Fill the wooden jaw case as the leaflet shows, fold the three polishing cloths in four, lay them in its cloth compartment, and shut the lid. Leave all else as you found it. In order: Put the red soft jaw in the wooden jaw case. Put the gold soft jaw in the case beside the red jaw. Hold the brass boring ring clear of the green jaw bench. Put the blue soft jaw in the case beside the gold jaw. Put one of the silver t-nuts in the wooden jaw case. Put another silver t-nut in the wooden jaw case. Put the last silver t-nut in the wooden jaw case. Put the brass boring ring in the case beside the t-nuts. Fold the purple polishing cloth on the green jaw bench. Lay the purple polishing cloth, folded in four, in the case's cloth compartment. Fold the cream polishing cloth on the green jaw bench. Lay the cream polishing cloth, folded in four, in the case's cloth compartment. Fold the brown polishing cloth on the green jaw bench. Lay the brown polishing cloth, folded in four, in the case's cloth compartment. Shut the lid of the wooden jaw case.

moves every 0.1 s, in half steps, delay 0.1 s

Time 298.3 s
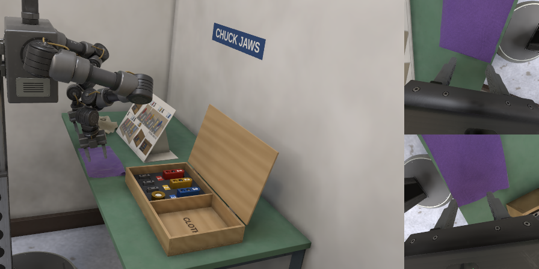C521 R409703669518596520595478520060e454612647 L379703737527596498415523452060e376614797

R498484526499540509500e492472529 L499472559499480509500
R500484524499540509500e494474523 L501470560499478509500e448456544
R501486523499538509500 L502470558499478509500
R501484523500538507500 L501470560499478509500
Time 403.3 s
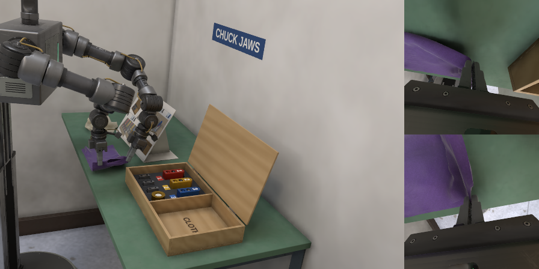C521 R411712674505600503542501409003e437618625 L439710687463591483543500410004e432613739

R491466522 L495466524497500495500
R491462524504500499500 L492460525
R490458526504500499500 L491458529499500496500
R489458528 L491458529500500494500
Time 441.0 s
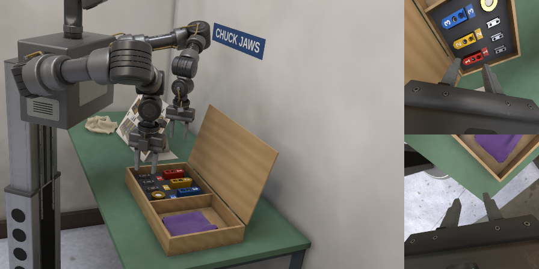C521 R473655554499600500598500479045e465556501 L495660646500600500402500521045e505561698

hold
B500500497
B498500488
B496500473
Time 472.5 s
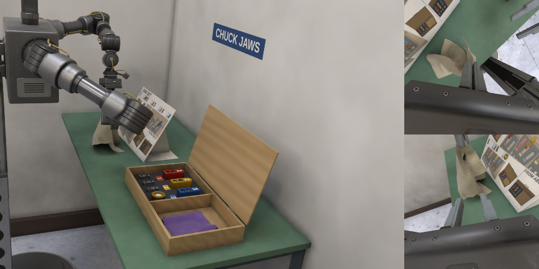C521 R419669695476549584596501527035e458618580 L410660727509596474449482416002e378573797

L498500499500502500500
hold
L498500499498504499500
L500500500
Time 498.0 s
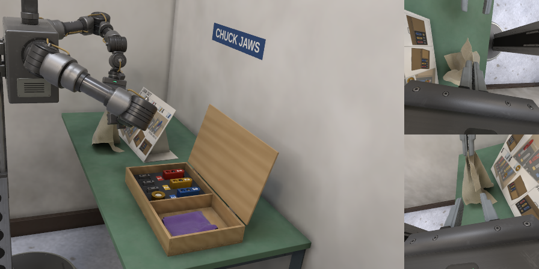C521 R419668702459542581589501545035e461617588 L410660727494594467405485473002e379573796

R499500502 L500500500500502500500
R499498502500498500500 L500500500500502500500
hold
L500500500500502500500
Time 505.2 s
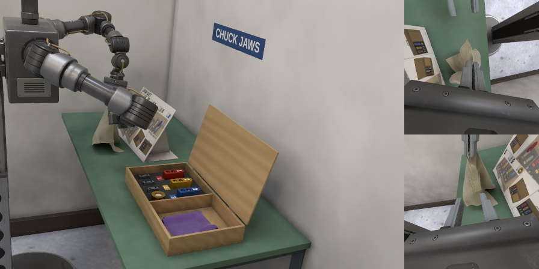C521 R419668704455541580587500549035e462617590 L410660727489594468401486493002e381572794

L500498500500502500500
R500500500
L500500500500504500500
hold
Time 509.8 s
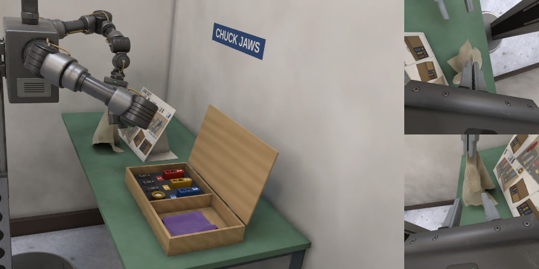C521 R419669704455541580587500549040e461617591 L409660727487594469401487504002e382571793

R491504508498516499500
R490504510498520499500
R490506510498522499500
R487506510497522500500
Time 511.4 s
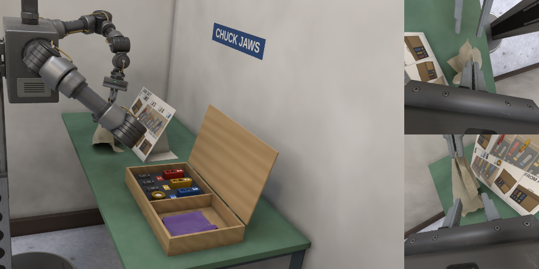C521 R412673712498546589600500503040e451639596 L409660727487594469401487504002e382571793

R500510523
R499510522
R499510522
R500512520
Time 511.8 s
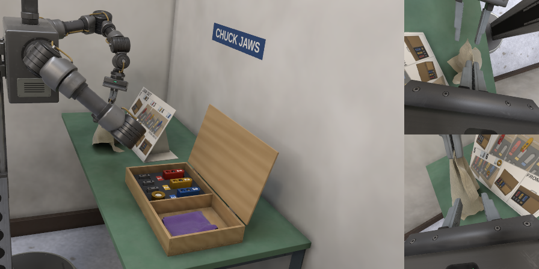C521 R412675716498546589600500502040e451640599 L409660727487594469401487504002e382571793

R500510520
R499508517
R500506513
R500504507
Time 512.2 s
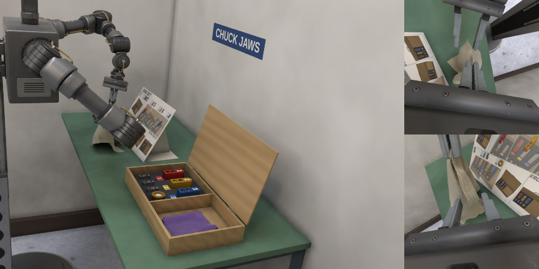C521 R412677719498546589600500502040e450641603 L409660727487594469401487504002e382571793

R499502504
R499500502e504496505
hold
hold
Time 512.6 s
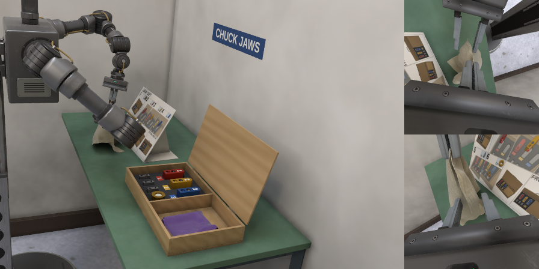C521 R412678720498546589600500502040e450641604 L409660727487594469401487504002e382571793

hold
R500500500500500500460
hold
hold
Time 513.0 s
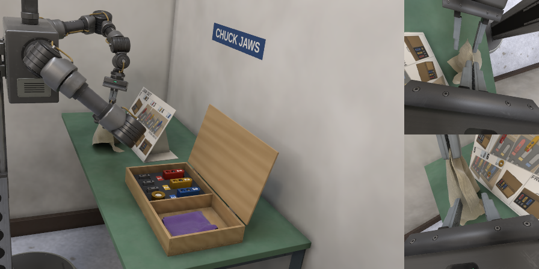C521 R412678720498546589600500502036e451641604 L409660727487594469401487504002e382571793

hold
hold
hold
hold
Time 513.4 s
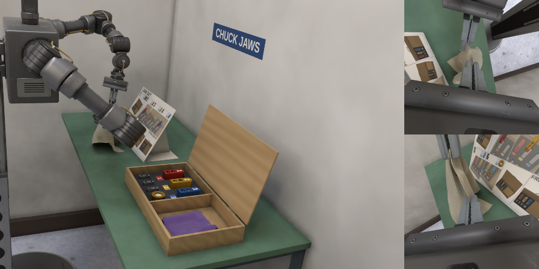C521 R412678721498546589600500502002e451641604 L409660727487594469401487504002e382571793

hold
hold
hold
hold
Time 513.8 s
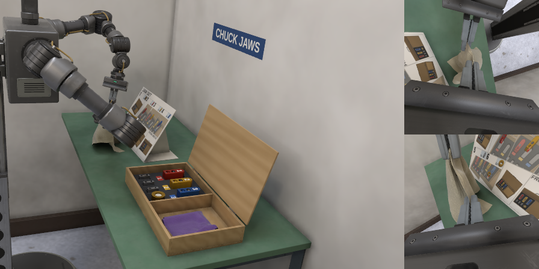C521 R412678720498546589600500502002e451641604 L409660727487594469401487504002e382571793

hold
hold
hold
L500500500500500500538
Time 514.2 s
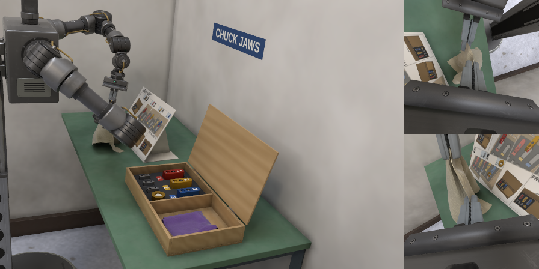C521 R412678721498546589600500502002e451641604 L409660727487594469401487504002e382571793

hold
hold
hold
hold
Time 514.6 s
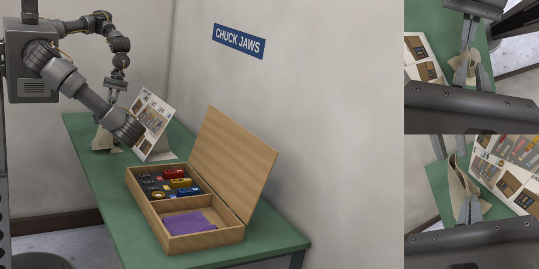C521 R412678720498546589600500502002e451641604 L410660727487594469401487504025e382571793

hold
hold
hold
hold
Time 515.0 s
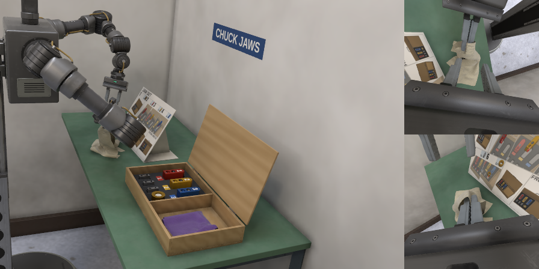C521 R412678720498546589600500502002e451641604 L410660727487594469401487504040e382571793

R500498497 L499498502
L498496503
R501496496 L497492508
R502494497 L496488509
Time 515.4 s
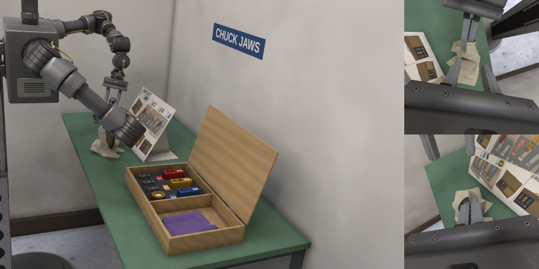C521 R412678720498546589600500502002e451641604 L409660728487594469401487504040e381571794

R503492492 L493484515
R503492492 L491480516
R503488490 L490478520
R504484488497498500500 L490480520498500499500
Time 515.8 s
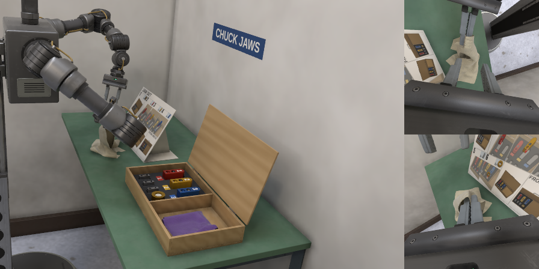C521 R413676719498546589600500502002e451640603 L408657730487594469401487503040e379569795

R507478485496496499500 L487486523495498496500
R509474484491492498500 L486492525492494497500
R508468483490490500500 L487498530488490496500
R507464480488488499500 L487504530485486493500
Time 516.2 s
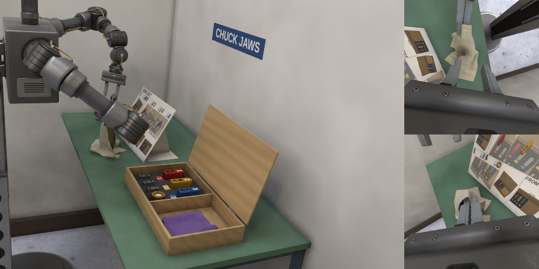C521 R414673716496548588600500504002e455635602 L406654734489594466401489502040e373568800

R507464478487488497500 L485512533482482491500
R510464477487488497500 L483516532480480490500
R510462477487488497500 L482518534479480491500
R510462477487488497500 L483518535477480490500
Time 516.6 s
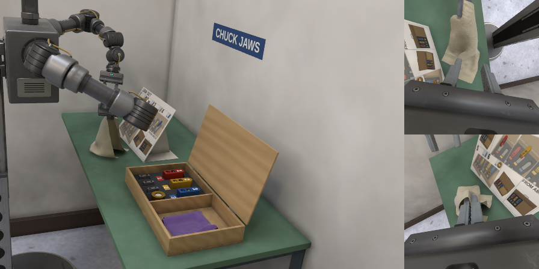C521 R416666713491554584599499512002e461621603 L404656740497590456400493493040e360574809

R508462476487490497500 L485518536477480490500
R511464476486490499500e522414507 L485518536477480490500
R510464477486488499500e518418506 L485518533477480490500
R510462477487488497500e514418505 L486520532477480490500
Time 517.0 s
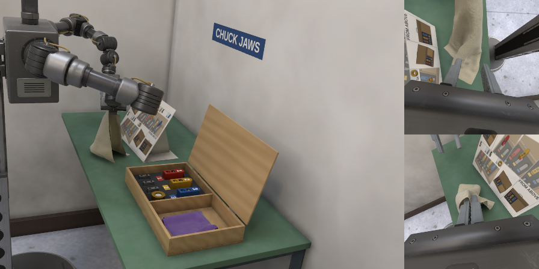C521 R418658708485562577598500519002e467602604 L400659747511581442402498479040e339584817

R507462480488490499500e509428504 L487522527477482490500
R508460483488490499500e505428506 L491524521477484490500
R507462488487490497500e505428514 L496528512477488490500
R507460490488492496500 L499532504477490490500
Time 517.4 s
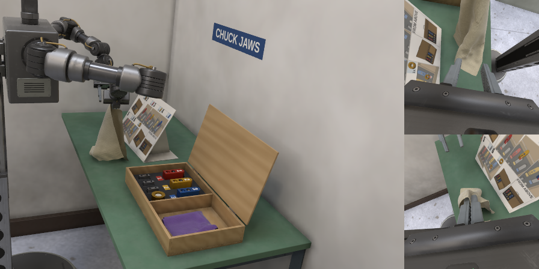C521 R419652704481567572597500525002e468593604 L398663752521572434405500469040e328589819

R505462494488492496500 L502538497477492490500
R505462494488492496500 L504538491477494490500
R504460495486492495500 L505540486477496490500
R505460494486492495500 L507540485477496490500
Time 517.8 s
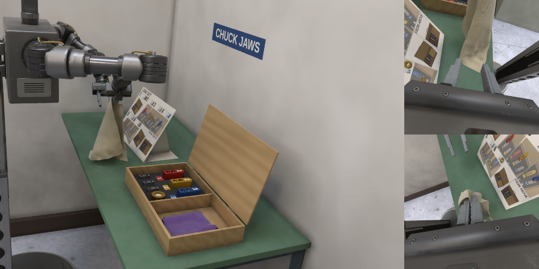C521 R420645703479573565595500530002e468580607 L399670752529560426407501464040e324596819

R505460494488492496500 L507542485476496492500
R505462494488492496500 L508540486477496490500e512542491
R505462494488494496500 L507540488477496490500
R505460494488494496500 L508540486477496490500
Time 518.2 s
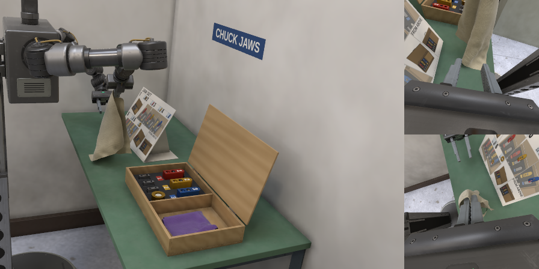C521 R421638702479578558594500535002e467569609 L400677749534547418407501462040e325604817

R506460492488492496500 L505540486476496492500
R505460494488492496500 L507538488477496490500
R505464494488492496500 L504534491482496491500
R504470495490494497500e484454511 L504528491485496493500
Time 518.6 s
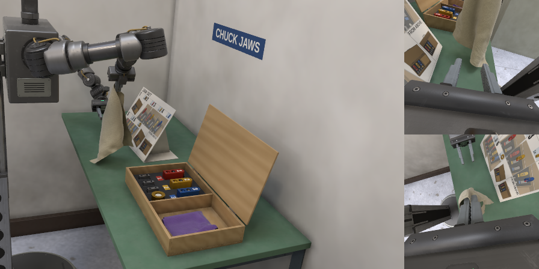C521 R422630700479583551592500539002e465560611 L401684747538532413408500460040e327613815

R504478495492496497500e487464507 L504520495488496496500
R502484497494498498500 L504512495491498496500
L501508498
hold
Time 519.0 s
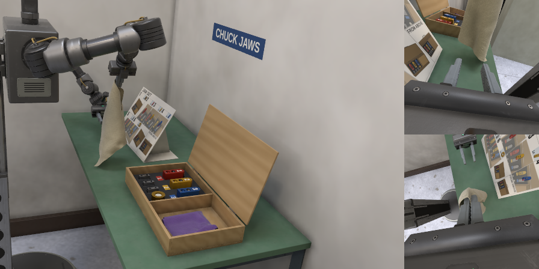C521 R423626700479586546591500542002e462553612 L402689746541523412409500458040e328620812

hold
hold
hold
hold
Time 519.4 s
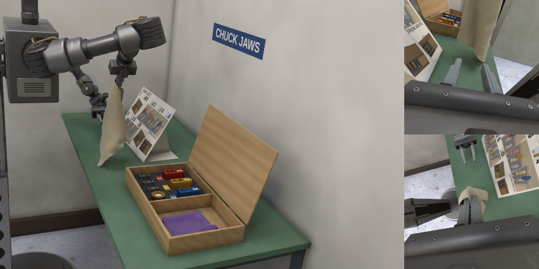C521 R423625700479587545591500542002e462552613 L402689746541522411409501458040e328621812

hold
hold
hold
hold
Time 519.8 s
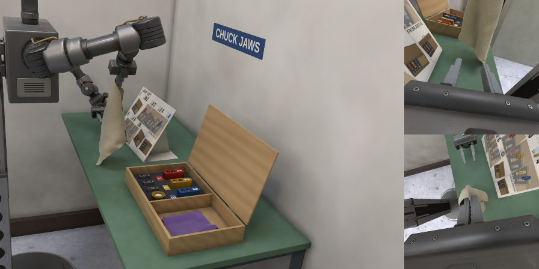C521 R423625700479587545591500542002e462552613 L402689746541522411409501458040e328621812

hold
hold
hold
hold
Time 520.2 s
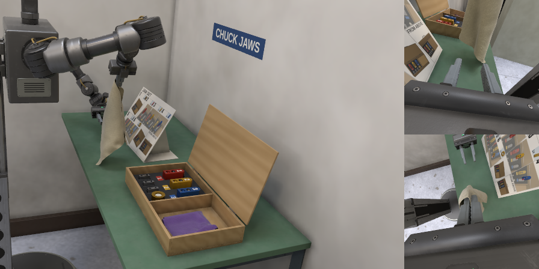C521 R423625700479587545591500542002e462552613 L402689746541522411409501458040e328621812

hold
hold
hold
hold
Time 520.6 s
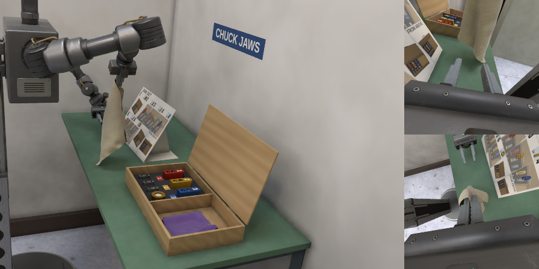C521 R423625700479587545591500542002e462552613 L402689746541522411409501458040e328621812

hold
hold
hold
hold
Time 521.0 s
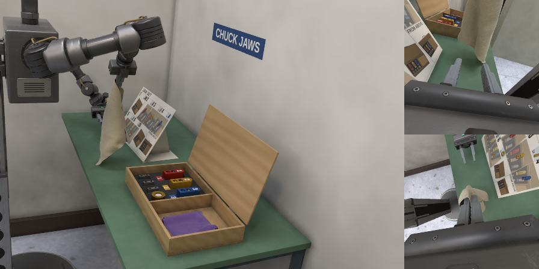C521 R423625700479587545591500542002e462552613 L402689746541522411409501458040e328621812

hold
hold
hold
R500498500498502499500
R503496500496506499500
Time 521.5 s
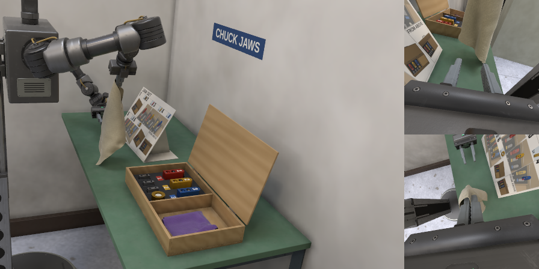C521 R423625700479587545591500542002e462552613 L402689746541522411409501458040e328621812

R503494500494508498500
R504492498492510497500
R504492498491512496500
R504492498490514497500
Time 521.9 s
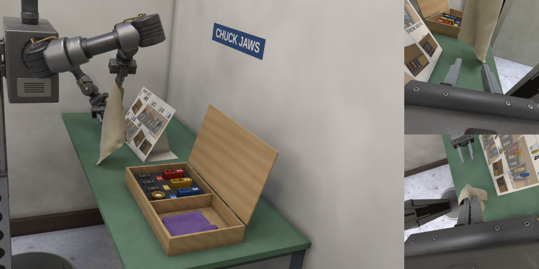C521 R424624700483589543593501536002e461549615 L402689746541522411409501458040e328621812

R504492498490516497500
R504492498488516496500
R506490499488516496500
R506490499485518496500
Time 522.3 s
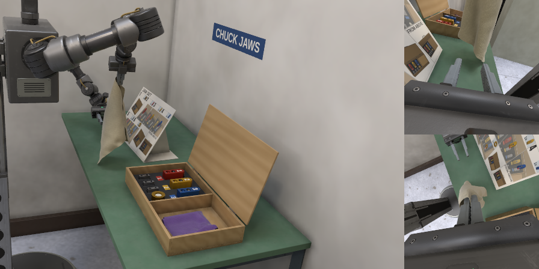C521 R424623699488591539596501528002e459545618 L402689746541522411409501458040e328621812

R507490498485520496500
R507488498485520496500
R507490498485522496500
R507490498484524498500
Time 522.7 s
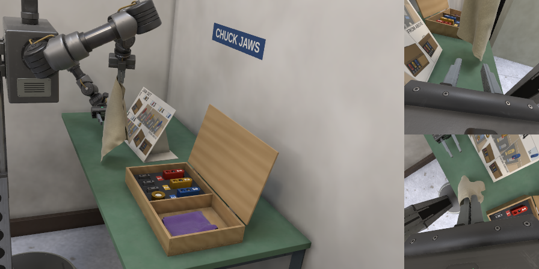C521 R425621699494595531599501517002e455540623 L402689746541522411409501458040e328621812

R508494496483526499500
R508494496482528501500
R508498496482530501500
R507498498482530501500
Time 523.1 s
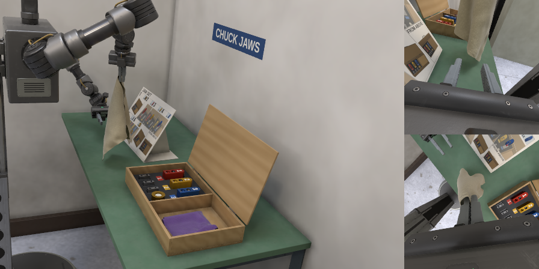C521 R427620699499598522600501500002e451536629 L402689746541522411409501458040e328621812

R507498498480532503500
R508496496480532503500
R508498496480532503500
R510498497482532501500
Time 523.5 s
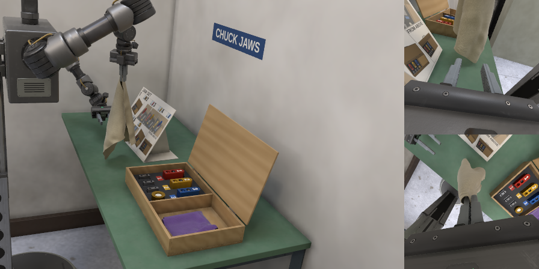C521 R428619698500600509598501480002e448534635 L402689746541522411409501458040e328621812

R507502498485532503500e484496528
R504504501486532505500
R503504500487532507500
R503504500488532509500e492502517
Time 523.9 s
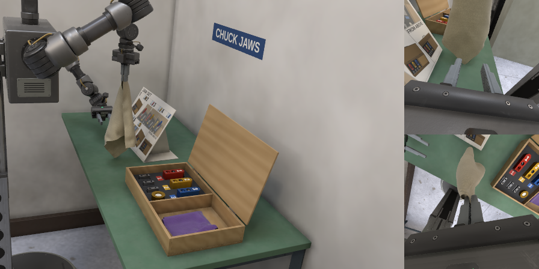C521 R430619698499600499592500460002e445533640 L402689746541522411409501458040e328621812

R503504500490532507500e490494513
R503506502491532506500
R502504501491532506500
R502506501490530507500 L498500499
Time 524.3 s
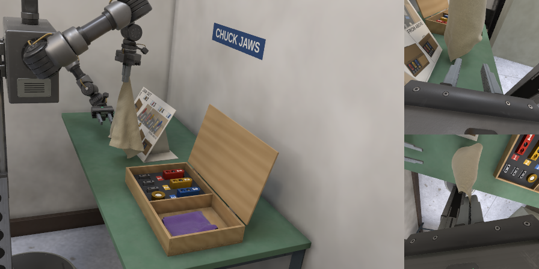C521 R430620698493599492581501442002e444533644 L402689746541522411409501458040e328621812

R503506500492522507500
R503508500495514504500
R501508498
R498508499
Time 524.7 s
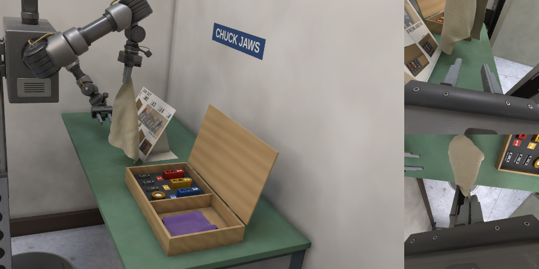C521 R431622698488599488572500430002e445536645 L402689746541522411409501458040e328621812

R498508499
R500510500
R500510500
R500508500
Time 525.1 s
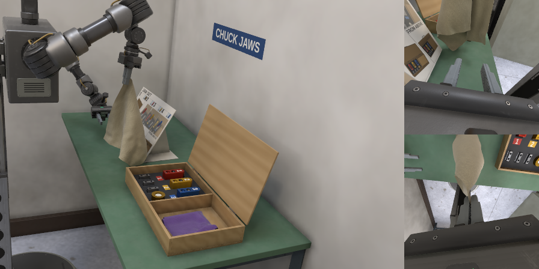C521 R430623698488599488571500430002e445537646 L402689746541522411409501458040e328621812

R500506500
R500506500
R500506500
R500506500
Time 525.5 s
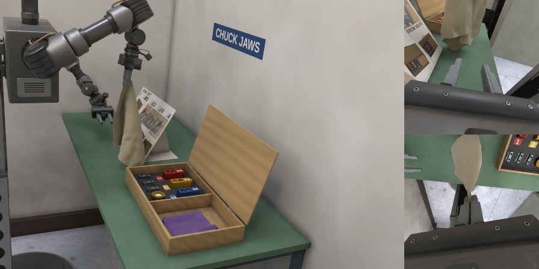C521 R431625698488599488571500430002e446538646 L402689746541522411409501458040e328621812

R500504500
R500504500
hold
hold
